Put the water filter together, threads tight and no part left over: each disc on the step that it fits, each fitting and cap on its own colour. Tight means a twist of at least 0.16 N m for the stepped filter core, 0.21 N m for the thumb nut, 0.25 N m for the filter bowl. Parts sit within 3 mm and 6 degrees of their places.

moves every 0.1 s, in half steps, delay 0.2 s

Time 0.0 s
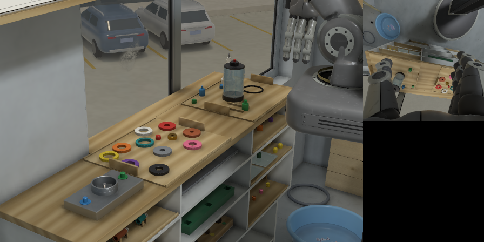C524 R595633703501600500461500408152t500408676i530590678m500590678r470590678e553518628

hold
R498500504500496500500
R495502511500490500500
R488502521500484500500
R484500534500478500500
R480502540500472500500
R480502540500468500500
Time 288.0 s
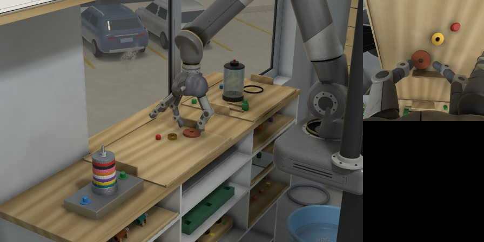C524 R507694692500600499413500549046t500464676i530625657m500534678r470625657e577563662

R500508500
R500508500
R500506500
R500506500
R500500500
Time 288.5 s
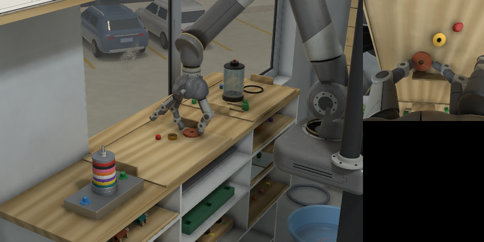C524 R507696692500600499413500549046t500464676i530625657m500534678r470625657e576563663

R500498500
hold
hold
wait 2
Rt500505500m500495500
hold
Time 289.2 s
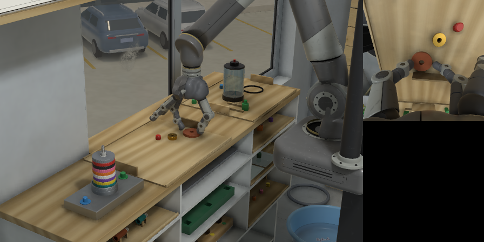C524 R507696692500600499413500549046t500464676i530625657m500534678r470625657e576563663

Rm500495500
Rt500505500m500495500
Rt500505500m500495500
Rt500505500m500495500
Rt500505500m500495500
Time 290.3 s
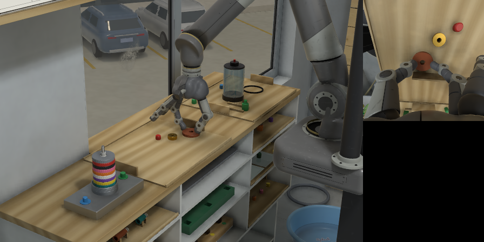C524 R507696692500600499413500549031t500472676i530622659m500527678r470623658e577563662

Ri500492506r500492506
Ri500492506m500484495
R500498500i500492505r500496503
R500490500i500492505r500497502
R497478494502500502500
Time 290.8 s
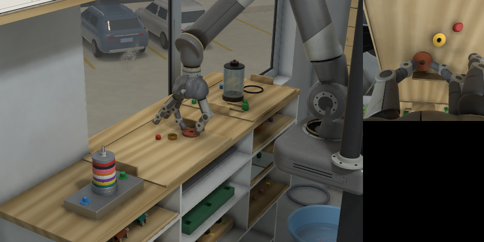C524 R507696692500600499413500549031t500472676i530611668m500527678r470610669e577563662

R492468481502502504500i500493504
R484466464
R476470444502504504500
R470470429503504506500i500497501r500499500
R471468417503504506500
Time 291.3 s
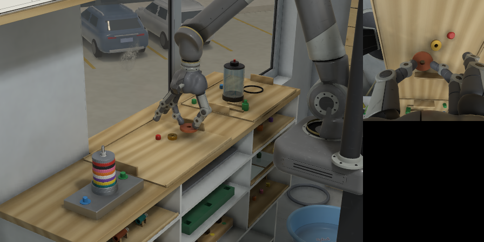C524 R504688684497600501414497551031t500472676i530600674m500527678r470608670e582561658

R468468413503506506500i500497501r500498501
R464470413503506506500i500496501r500495503
R462470414503504508500
R464468415503504508500
R466464411503506506500
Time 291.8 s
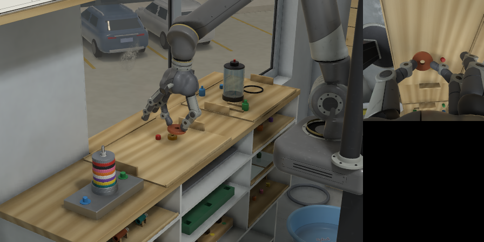C524 R495679660491599505417490555031t500472676i530595676m500527678r470603673e585559651

R468464409503506506500
R465464407503504508500
R465466407503504508500
R465468407503504506500
R463466407503504506500
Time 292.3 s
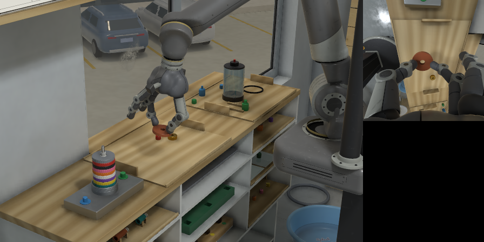C524 R486670637485599508421483558031t500472676i530594676m500527678r470602674e584559647

R462466410503504508500
R458470410501504508500
R456474408501504506500
R456478408500504504500
R458484412500504504500
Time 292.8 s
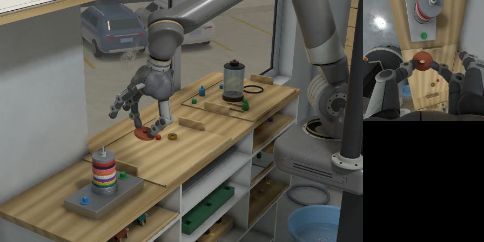C524 R474660609480597512425477562031t500472676i530594676m500527678r470602674e573563640

R461488420
R459492436500502502500
R451496459
R452500481498500502500
R458502499
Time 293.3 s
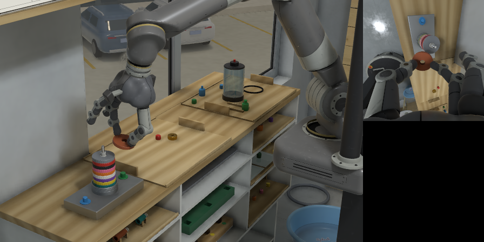C524 R464657590479597513427475564031t500472676i530594676m500527678r470602674e562569632

R464502506
R471502507
R479504506
R487502506500500500500
R492502503498500498500
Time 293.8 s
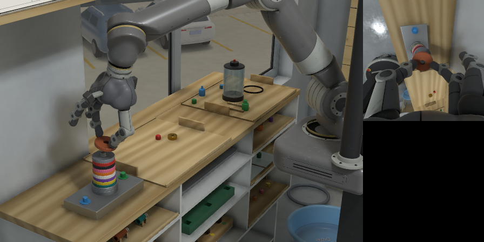C524 R453658589478597513427475564031t500472676i530594676m500527678r470602674e553575630

R496502500
hold
R500500500
hold
hold
R502500502500500498500
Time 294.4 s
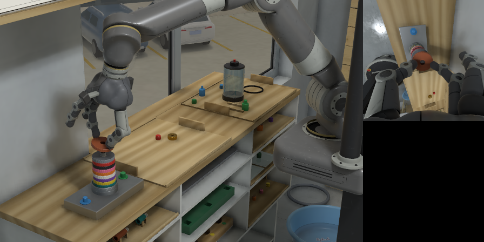C524 R452659590479597512427476564031t500472676i530594676m500527678r470602674e551576630

R502502502498502496500
R500502502498502496500
R500502502497500494500
R500502502497500494500
R496504502497500494500
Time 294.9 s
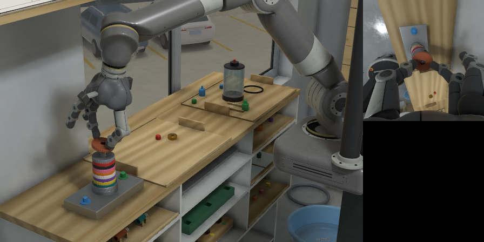C524 R452659590482598511427479565031t500472676i530594676m500527678r470602674e550577630

R496506502495500494500
R498506500496500496500
R498502500498500496500
R498502500497500494500
R498506502497500494500
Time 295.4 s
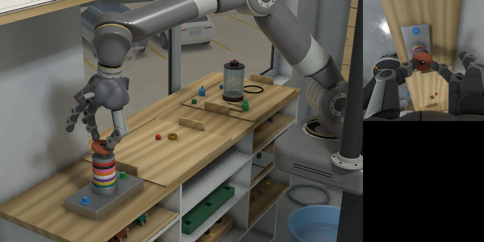C524 R451660590486599508426485565031t500472676i530594676m500527678r470602674e547579631

R498504504497500494500
R498502502496500496500
R498504502496500496500
R500504502497500494500
R500504500497500494500
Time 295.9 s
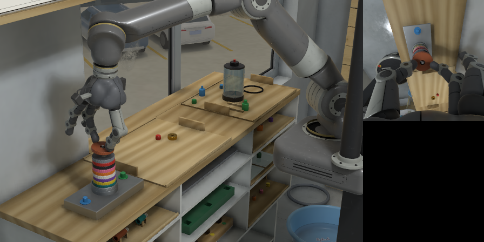C524 R451662591491600504425490566031t500472676i530594676m500527678r470602674e545581631

R500506498497500494500
R500506500497500494500
R498504502498500496500
R500504502498500498500
R500504500498500498500
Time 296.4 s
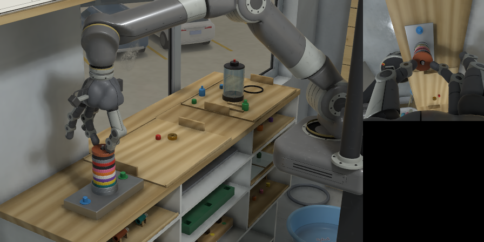C524 R450663591497600502425496566031t500472676i530594676m500527678r470602674e542584632

R498504500
R498506500500500498500
R498504502
R498502502498500498500
hold
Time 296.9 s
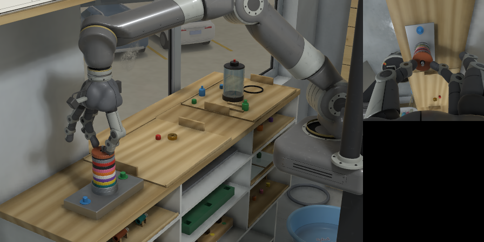C524 R450665591498600501425498566031t500472676i530594676m500527678r470602674e540585632

R500502500
hold
R500500500
hold
hold
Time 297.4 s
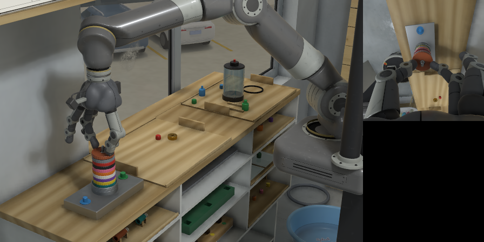C524 R450665591499600500425499566031t500472676i530594676m500527678r470602674e540586632

Rt500506499i500502500m500488497r500500499
Rt500492504i500509496m500506504r500507496
Rt500462507i500516491m500531506r500514491
Rt500447503i500521487m500553503r500516489
Rt500445497m500552498r500512491
Rt500462493i500513491m500537494r500512491
Rt500481495i500510492m500519495r500508493
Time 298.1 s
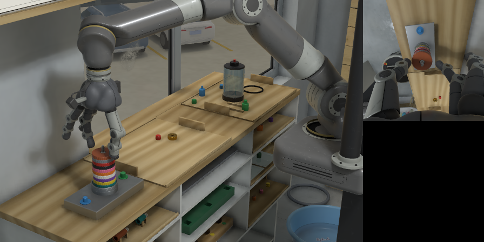C524 R450665591499600500425499566084t500445683i530609668m500553684r470613667e540585632

Rt500491497
Rt500495498
R504500504t500506498i500501499m500493499
R511500509t500510499m500489500
R518502518m500489499
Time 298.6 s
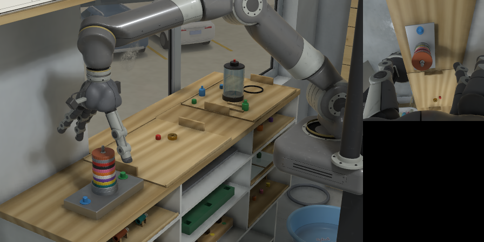C524 R450665591499600500425499566152t500409677i530624657m500590679r470620661e540586632

R528504531t500509499m500490499
R537508544t500508499m500489499
R547510557t500508500m500488500
R550512569t500507499m500487500
R551516581t500507500m500487501
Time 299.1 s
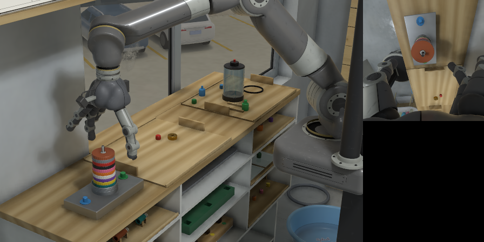C524 R456666598499600500425499566127t500422676i530624657m500573678r470620661e546579637

R550518587500500498500t500507500m500487500
R544522590t500508500m500488500
R538524590t500509500m500488499
R537524593t500509500m500488493
R539524594t500510500m500488488
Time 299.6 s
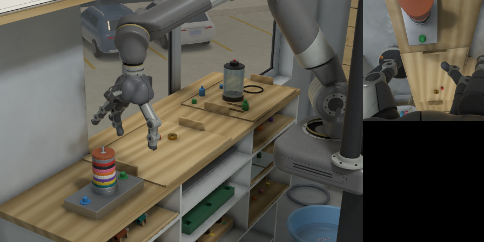C524 R469671620499600500425499566098t500432676i530624657m500554678r470620661e559569647

R541528596t500510500m500488484
R541528596t500510500m500490489
R541528596t500510499m500497494
R539526596t500511492m500497498
R535526595t500512487
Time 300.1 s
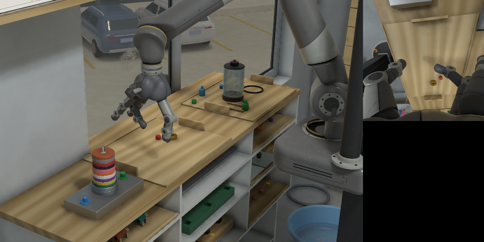C524 R480679647499600500425500566065t500445676i530624657m500534662r470620661e568565654

R532524589t500512483
R529524581t500510490
R526520570t500502501i500498502m500496498r500504497
R523520558t500496505i500501500m500500499r500505495
R517520542t500499499m500501500
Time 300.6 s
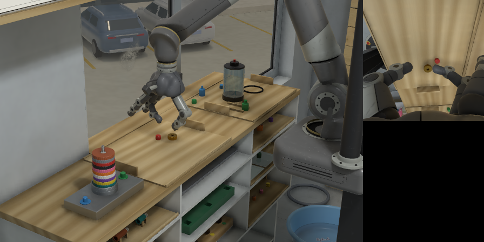C524 R489686672499600499425500566044t500463660i530624657m500531660r470620661e572564660

R509522529t500503495m500502501
R504522516t500505495
R501522508t500500499i500499500m500498500r500500501
R500518502t500502500i500497502m500494498r500497503
R500512500t500502499i500501499m500499500r500500501
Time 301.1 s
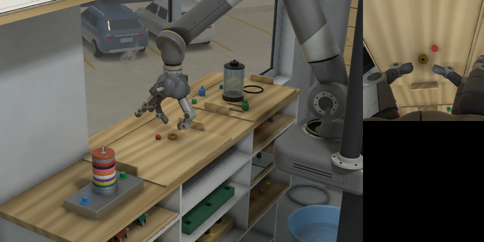C524 R493692683499600500425500566043t500465659i530624657m500531660r470624657e571565664

R500506498t500505498i500503498m500497499r500498502
Rt500501499i500503497m500503501r500502499
Ri500504496m500503501
hold
hold
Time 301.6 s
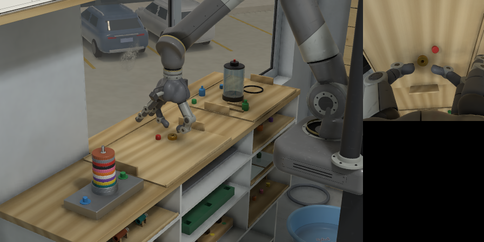C524 R493695683499600500425500566037t500468658i530621660m500528659r470624658e569566664

hold
R500502500
R500504498
R500506498
R500508498
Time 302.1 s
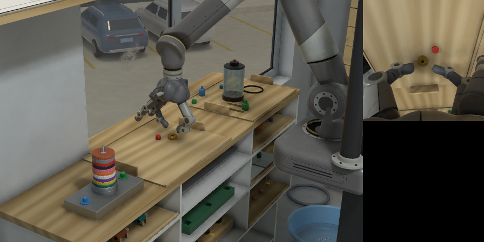C524 R493695683499600500425500566040t500467658i530624657m500531660r470624658e569566664

R500510498
R498510498
R498510498
R498510498
R500510498
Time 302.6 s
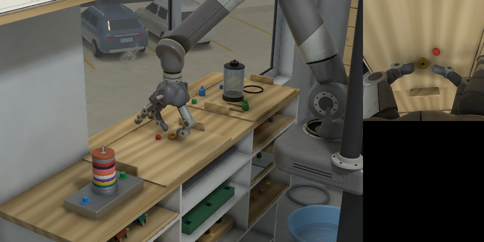C524 R492698683500600500425500566040t500467658i530624657m500531660r470624658e568567665

R500508498
R500508500
R498506500
R498504500
R500502500
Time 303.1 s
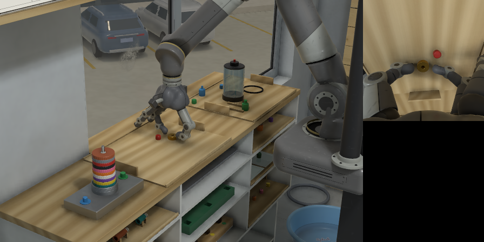C524 R492700682500600500425500566040t500467658i530624657m500531660r470624658e566568665

hold
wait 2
R502500502
R502500504
hold
hold
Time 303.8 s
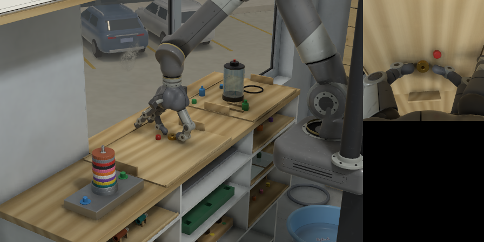C524 R492701683499600500425500566040t500467658i530624657m500531660r470624658e566568666

hold
Rt500506500m500495500
hold
Rm500495500
Rt500503500m500495500
Rt500502500m500495500
Rt500502500m500495500
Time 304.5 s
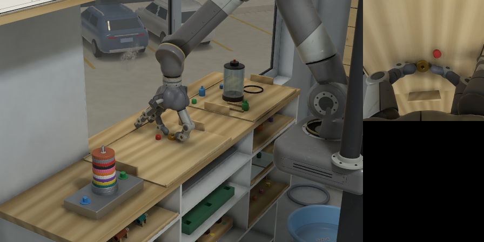C524 R492701683499600500425500566031t500472658i530624657m500526660r470624658e566568666

Rt500503500m500495500
Rt500498500m500495500
Rt500500499m500498499
R500502500t500502498i500496503m500496497r500499501
Ri500494505r500496503
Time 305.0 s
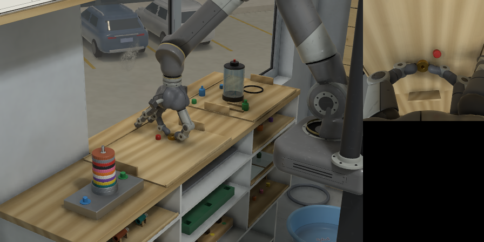C524 R492701683499600500425500566024t500472658i530624657m500520661r470624658e566568666

Rt500505499i500494505m500495498r500495504
Rt500504499i500495504r500496504
Ri500494505r500494505
Ri500494505r500495504
Ri500494504r500498501
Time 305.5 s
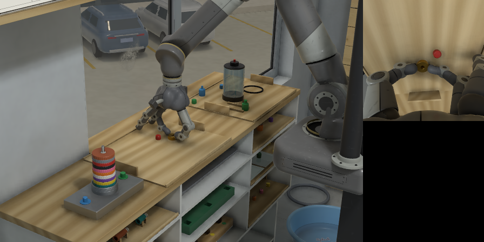C524 R492701683499600500425500566023t500474658i530617663m500520660r470619662e566568666

hold
R500500500
R502498500
R502496500
R500494500
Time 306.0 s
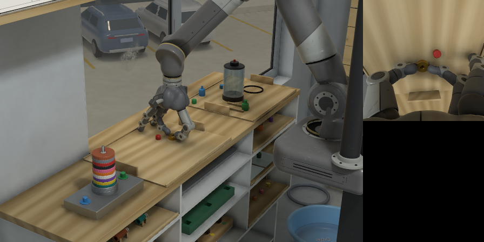C524 R492701683499600500425499566022t500474658i530611667m500520660r470611668e566568666

R500492500
R500488500t500505499i500497502m500494498r500504497
R500486500t500505498i500495503m500493497r500503498
R500482500t500506498i500494504m500492497r500502499
R500482502i500494504m500491496r500501499
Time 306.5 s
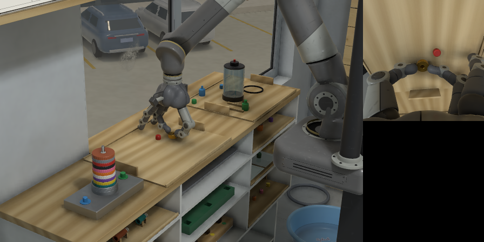C524 R493699683499600500425500566022t500474658i530609668m500519660r470611668e567567665

R500484502t500507497i500493504m500490495r500498501
R500488500i500493504m500489495r500497502
R500490500i500494503r500494504
R500494500i500495502r500493504
hold
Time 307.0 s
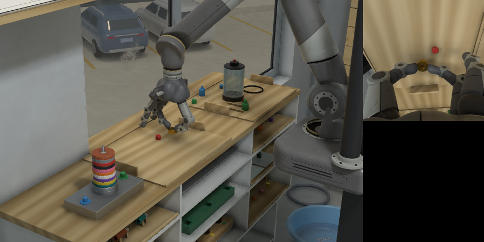C524 R493694683499600500425500566021t500475658i530600674m500519660r470610669e569566664

hold
Ri500499501r500496502
Rr500495503
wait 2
R500492496500496500500
R497482492500492500500
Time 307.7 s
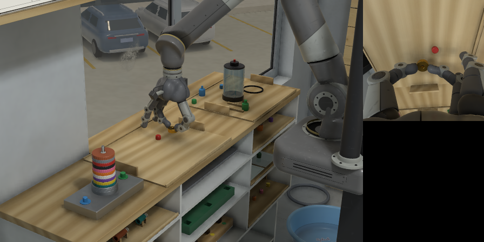C524 R492694683499600500425500566021t500475658i530595676m500519660r470599675e570566664

R497468488500488500500
R496458484500484498500
R494454481500480500500
R491456477500476500500
R489466473500474498500
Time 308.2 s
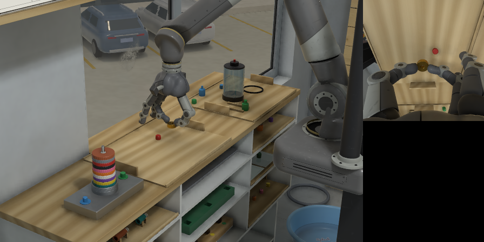C524 R492688680500600500419500559021t500475658i530595676m500519660r470599675e573564662

R485474470498472498500
R484482468498468500500
R488488467500466500500
R488490467500468500500
R486490465500468500500
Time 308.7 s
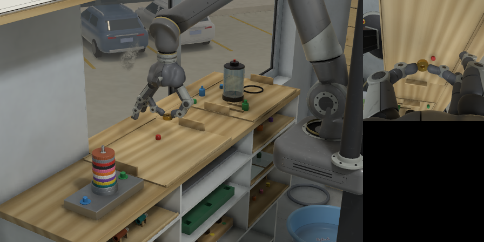C524 R488678671500600499405500532021t500475658i530595676m500519660r470599675e575563660

R486490465500466500500
R488490465500466500500
R488490467500468500500
R486488467500468500500e494502505
R486488467500468500500
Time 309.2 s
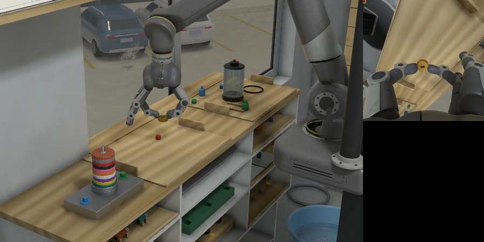C524 R485676661500600500400500500021t500475658i530595676m500519660r470599675e574563658

R486490467498468500500
R486490465498466500500
R484490466500466500500
R484490466500468500500
R484488464500468500500
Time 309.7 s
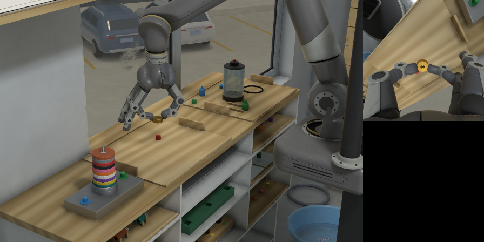C524 R481673652500600499404500471021t500475658i530595676m500519660r470599675e572564659

R486490465500468500500
R486492467500466500500
R486490469500466500500
R486490469500468500500
R486490465500468500500
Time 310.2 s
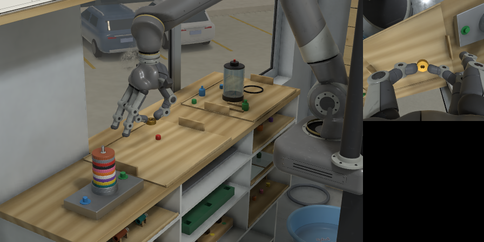C524 R477670643501600500419500442021t500475658i530595676m500519660r470599675e568566658

R488490467500468500500
R486490467500468500500
R486492465500468500500
R484492466498468500500
R484492466498470500500
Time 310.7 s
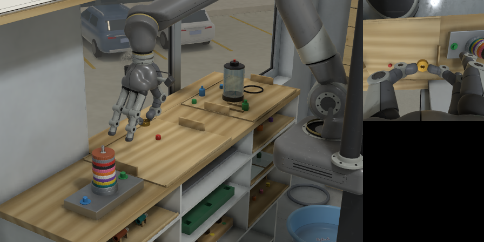C524 R474668633501600500441500419021t500475658i530595676m500519660r470599675e564567658

R485492470500472502500
R486494469500472502500
R485494470500472500500
R485494472500472500500
R483496472500472500500
